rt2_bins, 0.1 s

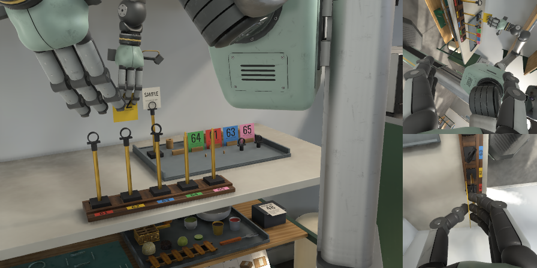R 485 -195 318, 11 10 -99, -66 75 0, 0, tips 0 -10 145, 23 4 147, 0 4 147, -23 4 146. L 206 367 495, 11 -88 -47, 24 -44 87, 126, tips 0 76 145, 23 -74 147, 0 -74 147, -23 -74 147. Base. Camera -89 827 527, 32 -91 -27, -95 -32 -3

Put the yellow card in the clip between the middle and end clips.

0 127 132 127 128 128 128 255 128 128 128 128 128 128 128 128 128 128 128 128 128 128 128 128 128 128 0 128 128 128 128 128 128 128 128 128 128 128 128 128 128 128
